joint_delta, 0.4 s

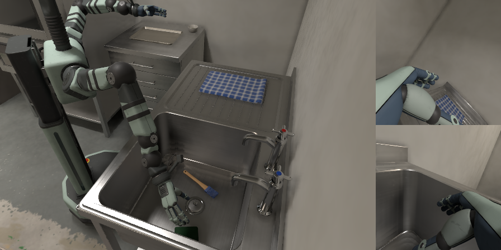R joints 136 45 -52 92 8 26 73, 293 -778 251, 52 -40 -75, -46 -88 14, 79, tips 13 -6 104, 18 85 105, 3 85 105, -11 86 102. L joints 139 64 62 119 15 7 27, 531 118 596, 26 -96 -6, -96 -26 5, 81, tips 13 10 103, 18 -89 104, 3 -89 105, -11 -90 102. Torso joints 655. Camera 128 -1158 995, 31 68 -66, 91 -41 0

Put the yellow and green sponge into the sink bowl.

R578409461539580473637500t500499500i500500500m500501500r500501500
